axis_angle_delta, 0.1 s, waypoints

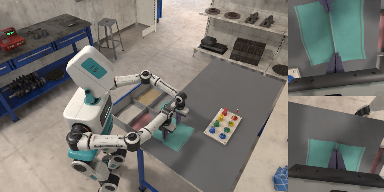R 523 54 869, 0 0 -100, -88 47 0, 2. L 607 209 869, 0 0 -100, -88 47 0, 2. Base. Camera 548 -807 2052, -14 72 -67, 98 17 -2

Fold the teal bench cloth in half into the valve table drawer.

right position: -0.2 -0.1 4.5; rotation: 0.00 0.90 0.44 0.2; gripper: 0.1
left position: 0.0 0.1 4.6; rotation: 0.67 0.42 0.62 0.3; gripper: 0.1
base: 0.0 0.0 0.0
